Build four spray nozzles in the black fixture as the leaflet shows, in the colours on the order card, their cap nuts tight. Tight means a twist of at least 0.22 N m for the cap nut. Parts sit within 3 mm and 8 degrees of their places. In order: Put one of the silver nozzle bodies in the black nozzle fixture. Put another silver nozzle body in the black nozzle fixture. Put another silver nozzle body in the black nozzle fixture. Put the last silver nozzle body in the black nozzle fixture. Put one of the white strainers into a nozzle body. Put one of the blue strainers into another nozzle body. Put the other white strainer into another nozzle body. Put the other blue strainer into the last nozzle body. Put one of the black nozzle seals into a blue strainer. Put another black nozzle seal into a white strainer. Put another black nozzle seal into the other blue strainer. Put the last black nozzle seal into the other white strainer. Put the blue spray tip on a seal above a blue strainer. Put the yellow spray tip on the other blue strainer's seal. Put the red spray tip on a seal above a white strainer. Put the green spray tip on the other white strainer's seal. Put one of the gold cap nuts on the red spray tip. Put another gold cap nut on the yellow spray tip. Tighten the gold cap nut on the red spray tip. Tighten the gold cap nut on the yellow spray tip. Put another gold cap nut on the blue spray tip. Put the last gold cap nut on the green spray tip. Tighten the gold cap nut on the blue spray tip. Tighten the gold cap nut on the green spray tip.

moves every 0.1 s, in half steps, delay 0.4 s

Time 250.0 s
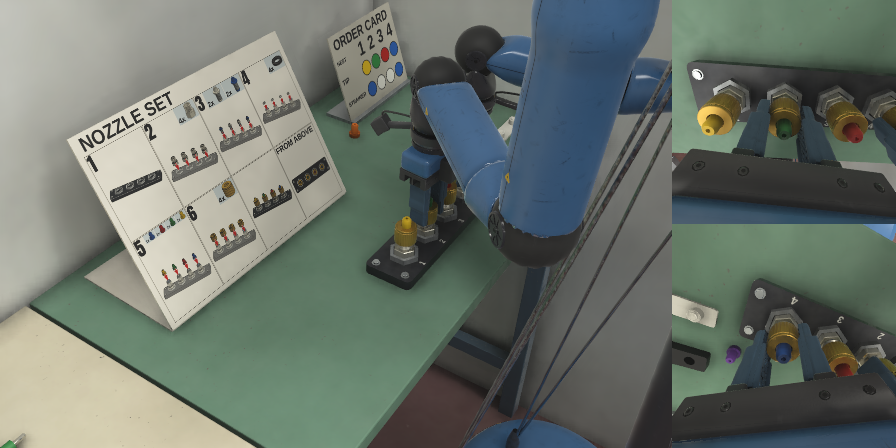C537 R557684529500600500494500400033e634626505 L539684502500600500566500575032e557627424

R500500500500526500500
R500500500500514500500
hold
hold
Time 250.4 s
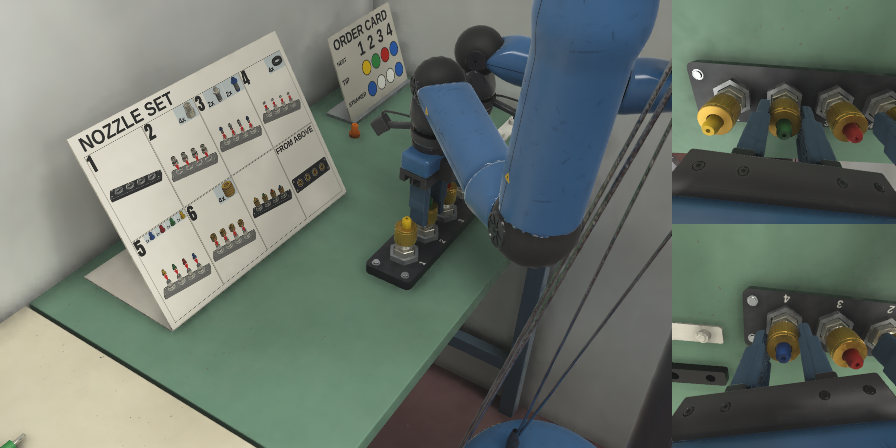C537 R557684529500600500463500407034e634626505 L539684502500600500566500575032e557627424

R500500500500500500515
R500500500500500500509
hold
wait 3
R500498500500486500500
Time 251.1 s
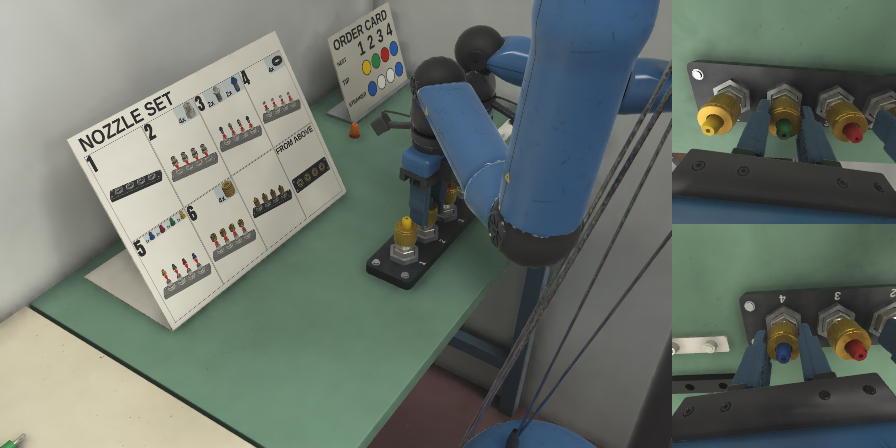C537 R557684529500600500455500411033e634626505 L539684502500600500566500575032e557627424

R500498500500464500500
R500500500500448500500
R500500500500444500500
R500500500500456500500
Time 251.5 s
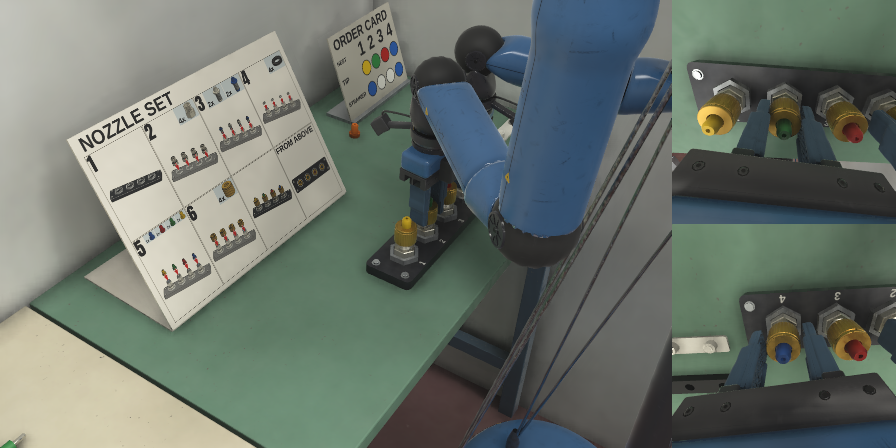C537 R557684529500600500456500410042e634626505 L539684502500600500566500575032e557627424

R500500500500480500500
hold
hold
R500500500500500500480
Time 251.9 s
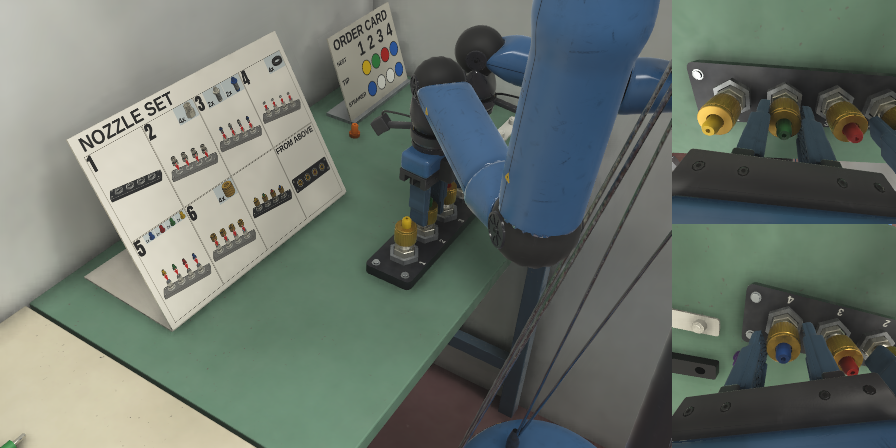C537 R557684529500600500492500400042e634626505 L539684502500600500566500575032e557627424

hold
hold
hold
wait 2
R500500500500514500500
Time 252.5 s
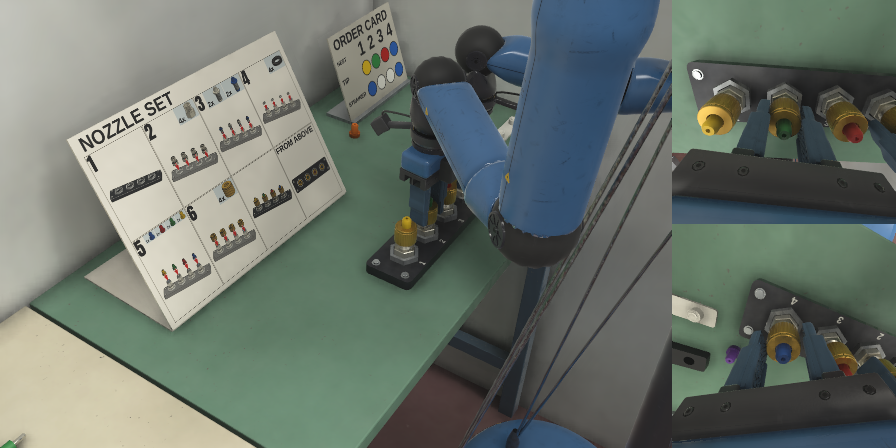C537 R557684529500600500497500400035e634626505 L539684502500600500566500575032e557627424

R500500500500536500500
R500500500500548500500
R500500500498546499500
R500500500500536500500
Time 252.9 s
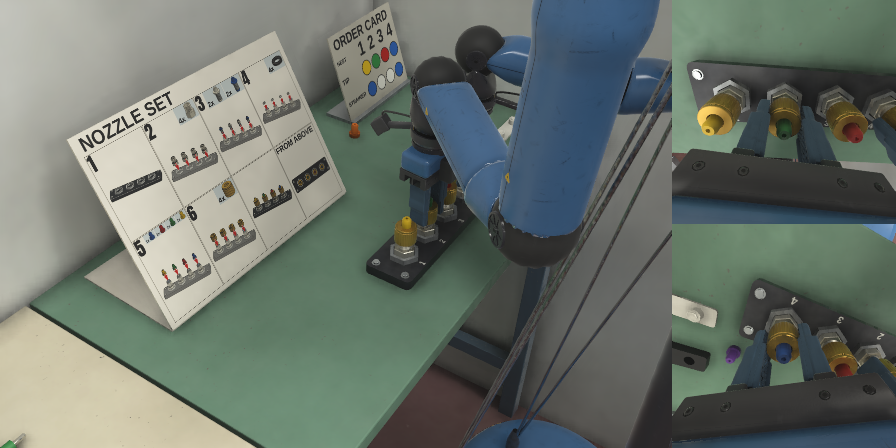C537 R557684529500600500496500400033e634626505 L539684502500600500566500575032e557627424

R500500500500528500500
R500500500500520500500
hold
hold
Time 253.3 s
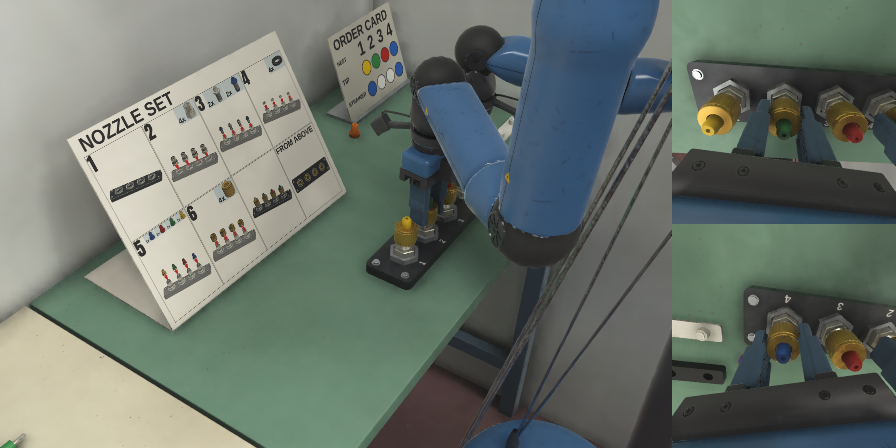C537 R557684529500600500465500406034e633626505 L539684502500600500566500575032e557627424

R500500500500508500500
R500500500500516500500
R500500500500520500500
R500500500500522500500
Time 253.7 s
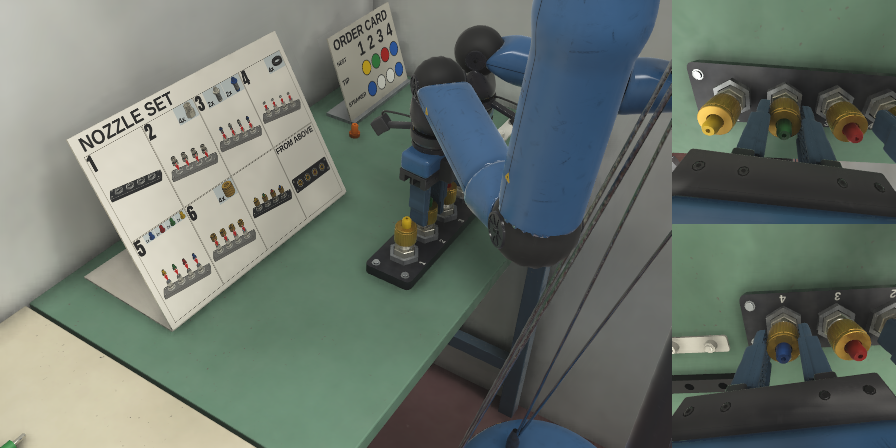C537 R557684529500600500455500411033e633626505 L539684502500600500566500575032e557627424

R500500500500516500500
hold
hold
R500500500500504500523 L500502500500502500524
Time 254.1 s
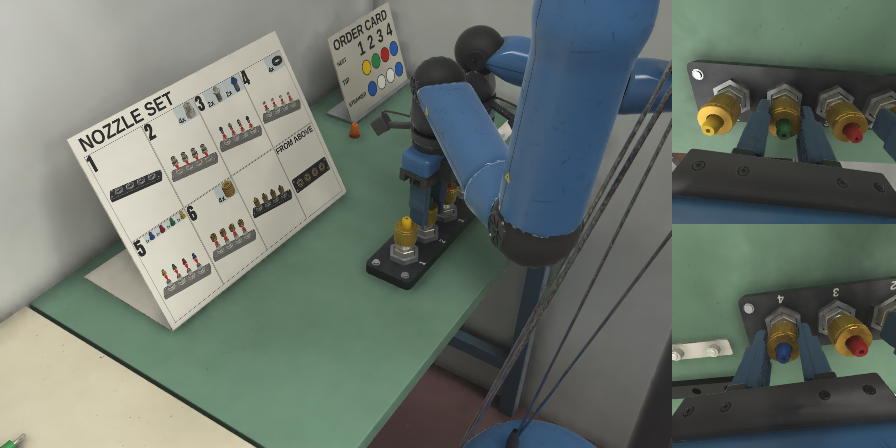C537 R557684529500600500446500416033e633626505 L539684502500600500566500575032e557627424

hold
hold
hold
hold
hold
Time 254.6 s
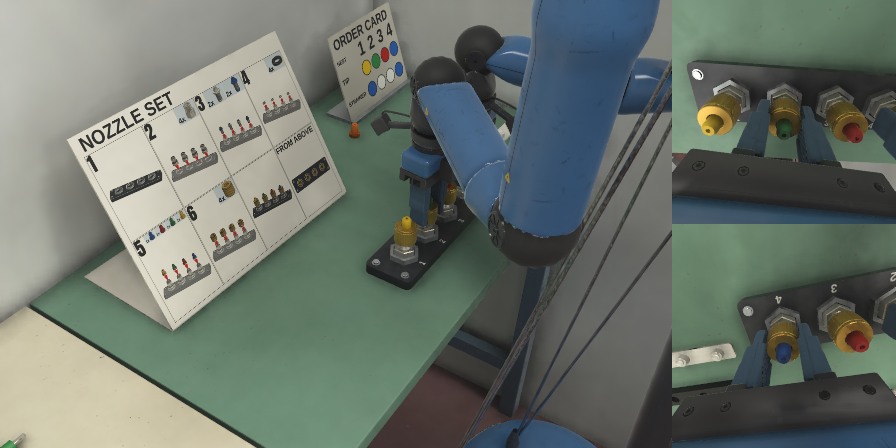C537 R557684529500600500442500418033e634626505 L539684502500600500566500575032e557627424

R500486500 L500488500
R500464500 L500468500
R500440500 L500446500500498500500
R500420500 L500426497
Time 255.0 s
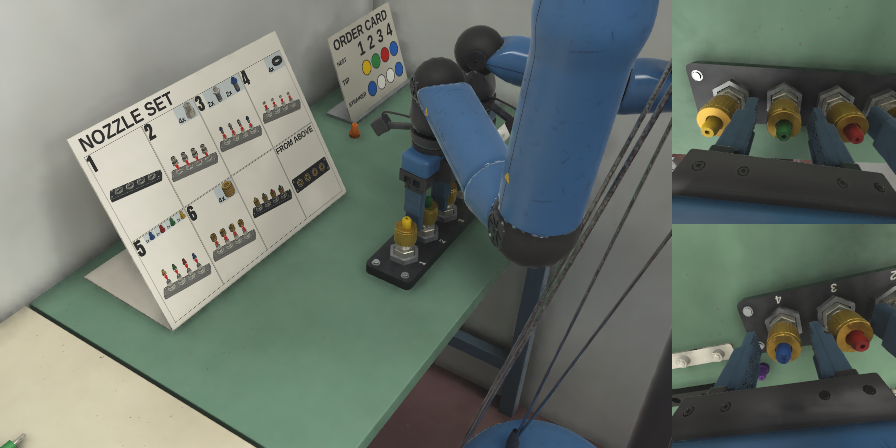C537 R557684529500600500441500419056e634626505 L539684502500600499567500575056e557627424

R519422506500498500500 L499428489500490500500
R549442514 L500446476500478500500
R564466519498498499500 L503468466500472500500
R559486517498496499500 L505484461500468500500
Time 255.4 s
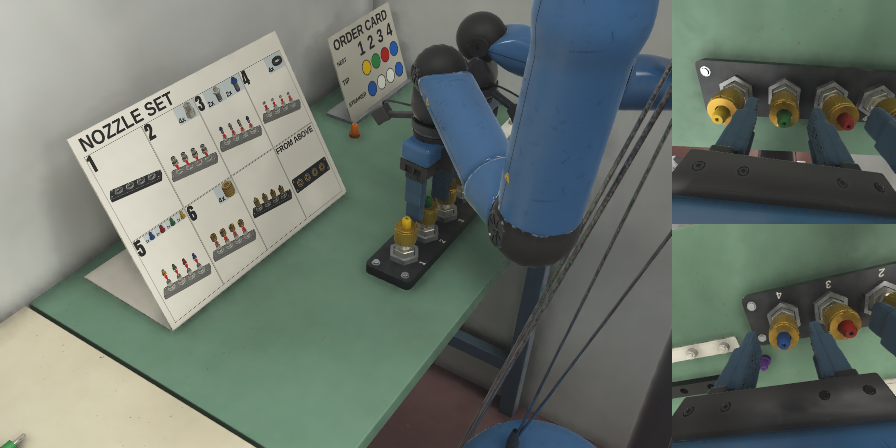C537 R557674529500600500441500419056e633626505 L539675502500600500566500575056e557627425

R542498510 L503490463498466499500
L502492464498468499500
L500494470500474500500
R499502502 L499496477499480502500
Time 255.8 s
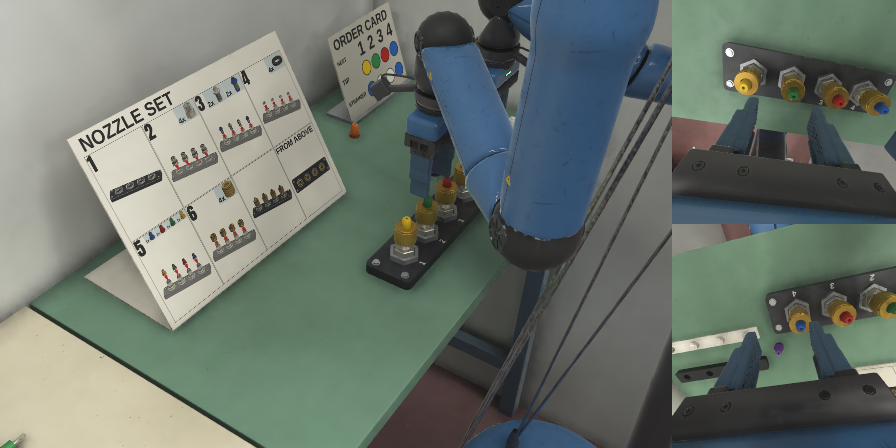C537 R567663532499600499443499418056e639624500 L539665496500600500553499585056e558627420

L499498486499488502500
hold
L501500498500498500500
hold
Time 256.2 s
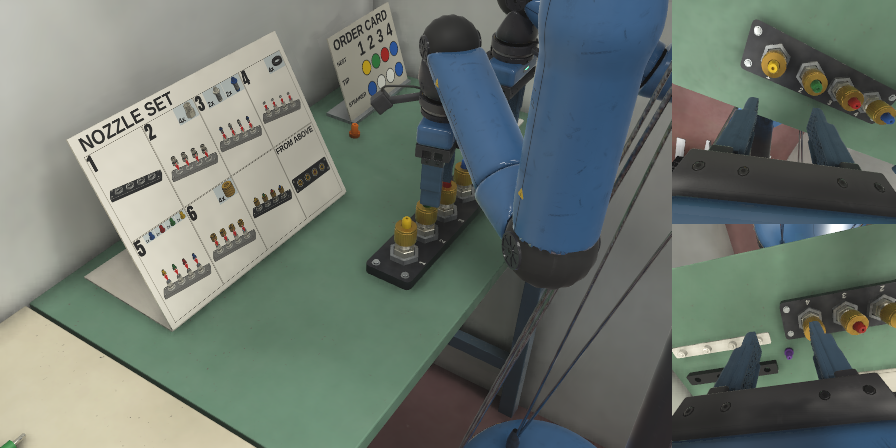C537 R571663533500600500443499418056e640624499 L540663489500600500532499595056e560627414

hold
hold
hold
hold
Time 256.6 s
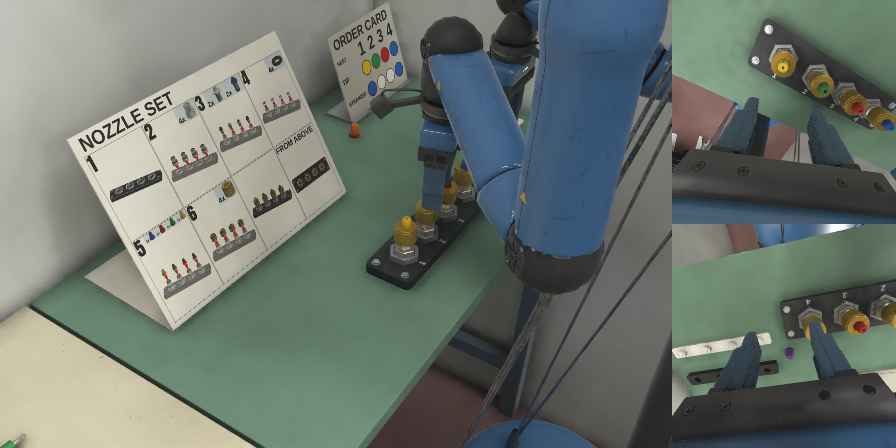C537 R571663533500600500443500418056e640624499 L540663488500600500528500596056e560627414

hold
hold
hold
hold
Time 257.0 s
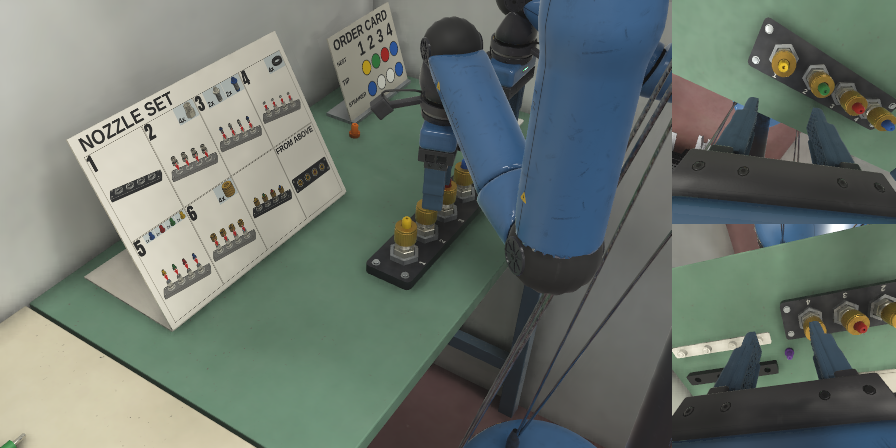C537 R571663533500600500443500418056e640624499 L540663488500600500528500596056e560627414

hold
hold
hold
hold
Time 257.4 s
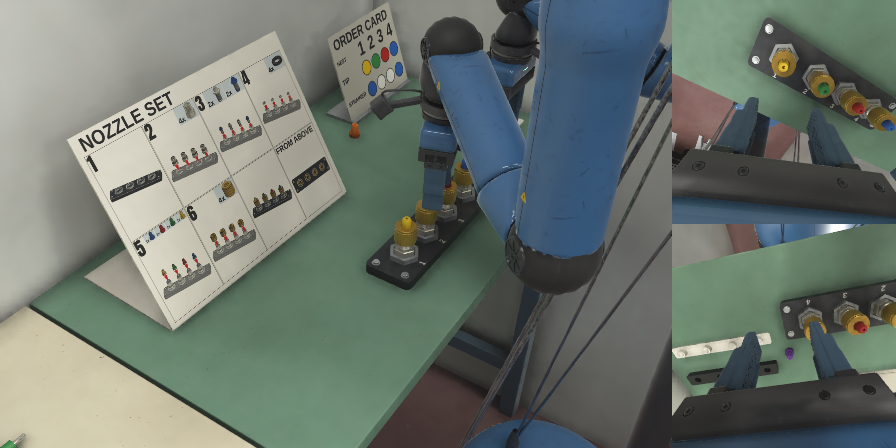C537 R571663533500600500443500418056e640624499 L540663488500600500528500596056e560627414

done
